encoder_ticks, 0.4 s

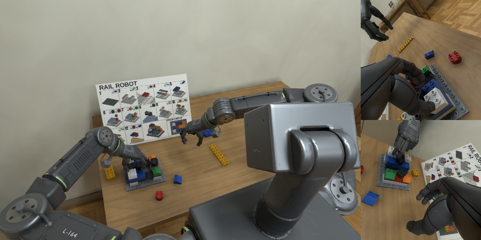R joints 110 42 -111 115 83 -43 28, 488 -58 156, 0 -1 -100, 64 77 -1, 41, tips 13 13 105, 20 66 105, 5 67 105, -8 34 55, -18 33 50. L joints 81 54 -86 96 116 -66 -60, 492 175 93, 0 0 -100, 7 100 0, 42, tips 12 -12 105, 20 -66 105, 5 -67 105, -8 -34 52, -18 -33 48. Torso joints 640. Base. Camera -57 245 789, 70 -32 -64, -38 -92 4
3298,2528,782,3359,2994,1557,2367,41,13,13,105,20,66,105,5,67,105,-8,34,55,-18,33,50,2964,2661,1072,3135,3362,1297,1367,42,12,-12,105,20,-66,105,5,-67,105,-8,-34,52,-18,-33,48,640,0,0,2048

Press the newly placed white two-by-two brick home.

3298,2528,782,3360,2993,1557,2368,41,13,13,105,19,66,105,5,67,105,-8,34,55,-18,33,49,2957,2643,1071,3138,3348,1313,1384,42,12,-12,105,20,-66,105,5,-67,105,-8,-34,55,-18,-33,50,640,0,0,2048
